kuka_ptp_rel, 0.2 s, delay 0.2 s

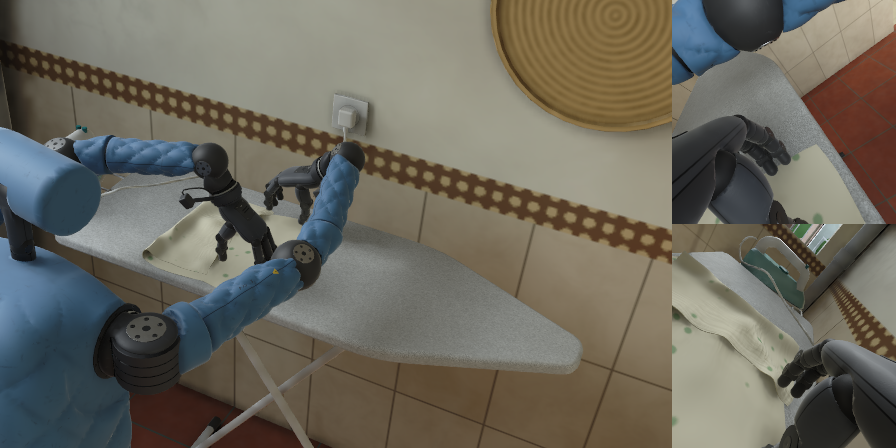R joints 105 24 -63 38 111 -88 -68, 718 -191 922, 5 15 -99, 9 98 16, 62, tips 17 7 123, 27 86 124, 6 86 124, -16 86 121. L joints 118 -11 -85 66 105 -69 -9, 503 -196 921, -1 15 -99, -7 99 15, 58, tips 17 -10 123, 27 -84 124, 6 -84 124, -16 -84 121. Torso joints 175. Camera -645 -861 1930, 77 31 -56, 42 -91 7

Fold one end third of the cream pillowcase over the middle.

R: PTP_REL {A1 0.87, A2 -0.86, A3 -0.94, A4 -1.79, A5 -1.23, A6 -1.22, A7 -0.14}
R: GRIP(62.5)
L: PTP_REL {A1 -0.85, A2 0.31, A3 0.35, A4 0.94, A5 -0.70, A6 1.81, A7 -0.30}
L: GRIP(58.0)
